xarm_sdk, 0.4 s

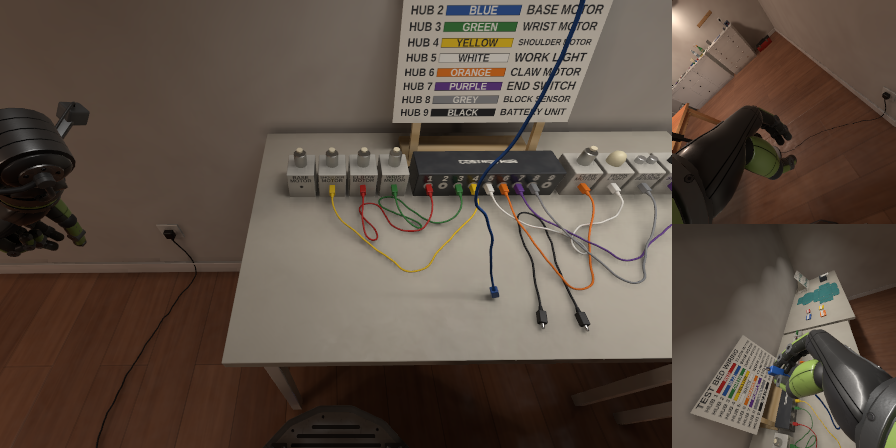R 419 -198 518, 89 -9 -45, -10 -99 0, 5, tips 14 36 124, 24 56 126, 6 56 125, -10 42 56, -22 42 51. L 384 428 144, 3 0 -100, -1 -100 0, 23, tips 15 -28 124, 23 -65 125, 6 -66 125, -10 -40 66, -22 -40 59. Base. Head 0 52. Camera 97 1 551, 62 0 -79, 0 -100 0
right.set_servo_cartesian([418.9, -198.1, 517.9, 179.9, -63.0, -5.9])
right.set_gripper_position(48)
right.move_thumb(14.0, 35.5, 124.3)
right.move_index(24.3, 55.9, 126.0)
right.move_middle(6.3, 56.1, 124.8)
right.move_ring(-10.4, 42.4, 56.0)
right.move_little(-22.1, 42.3, 50.8)
left.set_servo_cartesian([383.6, 427.6, 144.5, 179.7, -1.9, -0.7])
left.set_gripper_position(202)
left.move_thumb(15.3, -27.6, 124.3)
left.move_index(23.5, -65.5, 125.3)
left.move_middle(6.3, -65.5, 125.2)
left.move_ring(-9.8, -40.0, 66.3)
left.move_little(-21.7, -39.6, 59.0)
base.move(0.0, 0.0, 0.0)
head.move(0.0, 51.9)

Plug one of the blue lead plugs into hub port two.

right.set_servo_cartesian([418.3, -121.4, 471.6, 179.4, -51.9, -2.5])
right.set_gripper_position(0)
right.move_thumb(18.7, 63.6, 111.8)
right.move_index(20.3, 39.3, 119.0)
right.move_middle(5.3, 43.8, 118.2)
right.move_ring(-10.6, 42.6, 55.9)
right.move_little(-21.7, 42.3, 50.7)
left.set_servo_cartesian([383.3, 428.2, 144.3, 179.7, -1.9, -0.7])
left.set_gripper_position(201)
left.move_thumb(15.7, -27.0, 124.5)
left.move_index(23.5, -65.8, 125.2)
left.move_middle(6.3, -65.4, 125.2)
left.move_little(-21.4, -39.7, 58.6)
